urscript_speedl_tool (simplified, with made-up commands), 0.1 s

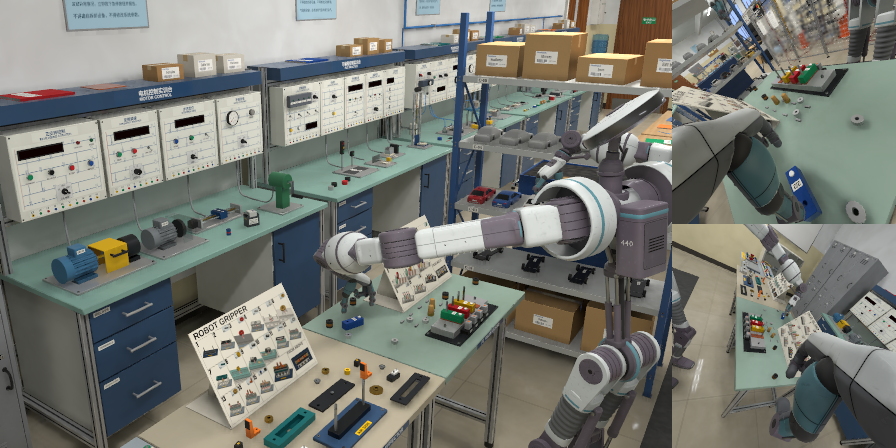R 881 784 2517, -1 100 0, -93 0 -36, 22, tips 24 29 133, 25 88 135, 9 54 92. L 82 1082 2118, 0 100 1, -88 0 -48, 67, tips 21 1 153, 21 -117 155, 9 -55 93. Base. Camera 1169, 0 34 94, 100 0 0

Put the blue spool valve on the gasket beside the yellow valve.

right: speedl(in_tool([0.000, 0.000, 0.000, 0.00, 0.00, 0.00]), a=5)
right: rq_move(208)
right: set_thumb([0.000, 0.000, 0.000])
right: set_index([0.000, 0.000, 0.000])
right: set_middle([0.000, 0.000, 0.000])
left: speedl(in_tool([-0.022, 0.049, 0.057, -0.02, 0.03, -0.23]), a=5)
left: rq_move(112)
left: set_thumb([0.000, 0.000, 0.000])
left: set_index([0.000, 0.000, 0.000])
left: set_middle([0.000, 0.000, 0.000])
set_base([0.000, 0.000, 0.00])
